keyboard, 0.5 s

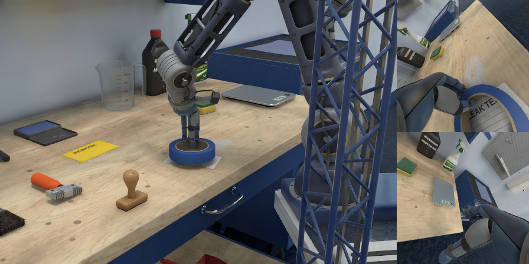R 360 230 1353, 0 100 0, -12 0 99, 81, tips 13 -10 103, 18 89 104, 3 90 105, -11 90 102. L -12 436 1125, 5 99 -12, -14 -12 -98, 11, tips 13 -25 104, 17 -50 105, 4 -47 105, -10 -44 102. Camera 469, 0 34 94, 100 0 0

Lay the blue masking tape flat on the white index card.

L> f12 s1 x11 thumb -1 0 0
